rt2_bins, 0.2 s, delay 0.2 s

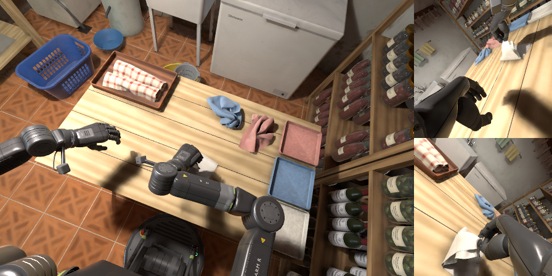R 453 26 118, 11 -17 -98, 99 -9 13, 0, tips 15 44 122, 22 57 125, 4 52 123, -13 51 121, -27 53 109. L 396 323 119, 14 -11 -98, -76 62 -17, 36, tips 15 -21 124, 21 -72 125, 4 -73 125, -12 -73 121, -27 -75 109. Base. Camera 251 -48 858, 39 5 -92, 34 -93 9

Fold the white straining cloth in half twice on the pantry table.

0 127 146 125 115 134 126 255 128 128 128 128 128 128 128 128 128 128 128 128 128 128 128 130 141 130 128 128 122 158 128 128 128 128 128 128 128 128 128 128 128 128 128 128 128 128 128 128
